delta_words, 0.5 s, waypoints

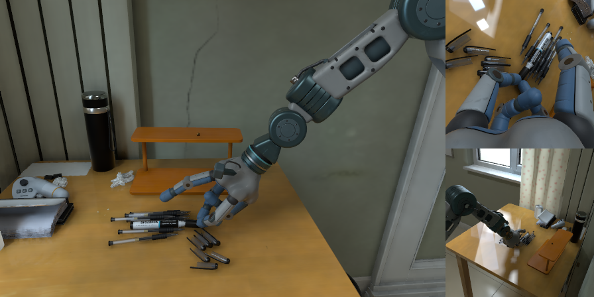R -29 398 554, -60 80 -3, -5 0 100, 0, tips 0 -9 155, 93 0 158, 0 9 155, 24 0 99. Camera 422, 1 39 92, 100 -3 0

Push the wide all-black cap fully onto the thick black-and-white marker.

R left 14 down 2 near 2 tipaway 0 open 15t500494504i500500500m500507504r500500501
